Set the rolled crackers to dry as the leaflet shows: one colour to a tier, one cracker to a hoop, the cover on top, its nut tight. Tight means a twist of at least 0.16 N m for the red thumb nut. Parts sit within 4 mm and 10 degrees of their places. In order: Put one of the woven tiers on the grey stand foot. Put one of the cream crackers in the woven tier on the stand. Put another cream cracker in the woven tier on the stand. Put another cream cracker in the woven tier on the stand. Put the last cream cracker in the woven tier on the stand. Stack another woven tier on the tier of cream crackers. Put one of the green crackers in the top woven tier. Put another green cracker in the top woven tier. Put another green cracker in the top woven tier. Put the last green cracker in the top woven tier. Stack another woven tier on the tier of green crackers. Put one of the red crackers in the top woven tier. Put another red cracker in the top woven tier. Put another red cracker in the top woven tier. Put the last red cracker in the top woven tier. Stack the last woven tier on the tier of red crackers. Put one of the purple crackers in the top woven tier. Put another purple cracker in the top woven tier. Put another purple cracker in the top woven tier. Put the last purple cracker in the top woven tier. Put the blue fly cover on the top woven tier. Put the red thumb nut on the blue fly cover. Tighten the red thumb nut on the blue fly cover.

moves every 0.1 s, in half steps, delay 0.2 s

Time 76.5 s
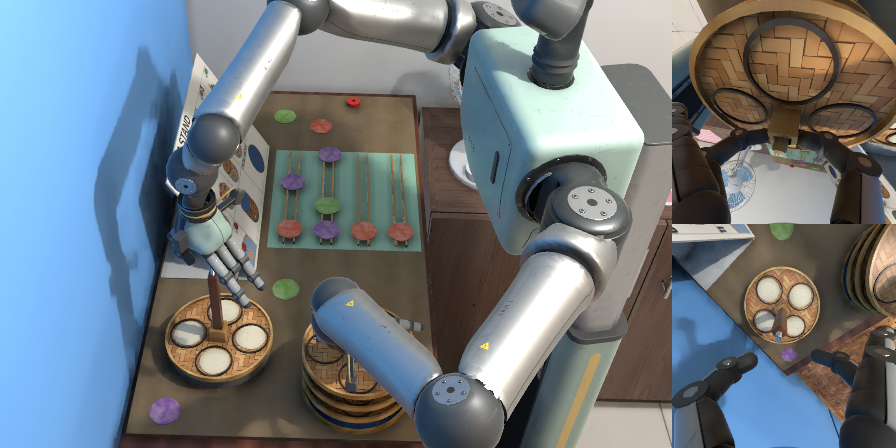C545 R452771497501600503584501446057t500462635i523597634m500537636r477602629e489676556 L517798479519585549402515511027t500524629i523399631m500478630r477399631e541708386

R523506617500480498500 L498466502i500507505m500506499r500506505
R523512619500478498500 L500454502t500498500i500507505r500505504
R521518619500480500500 L502448502t500498500i500505504r500502502
R521524619500480500500 L502450502t500497500i500505503m500503500
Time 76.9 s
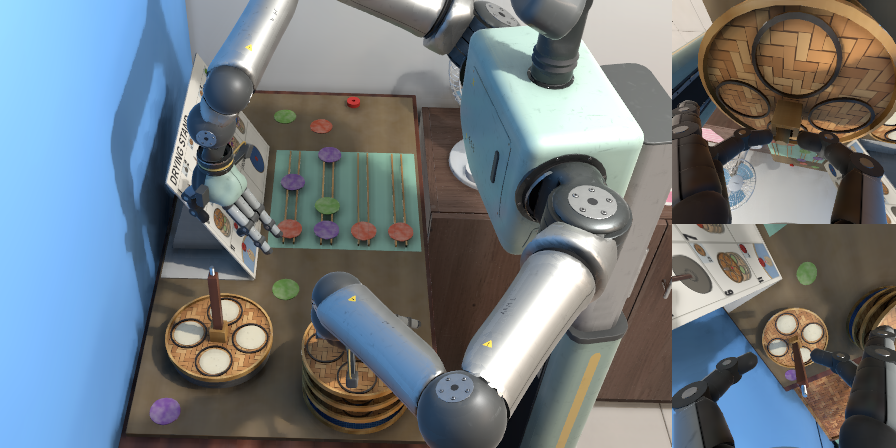C545 R456770523500600503591501459057t500461635i523597634m500537636r477602629e489671582 L517794479519585548402515511022t500522628i523407637m500482629r477406637e542706385

R497492472500504500500e493500468 L502510502t500498501i500487490m500499502r500489491
Lr500488490
Lt500498500i500489491m500502500r500490492
Lt500497499i500500499m500505498r500499499
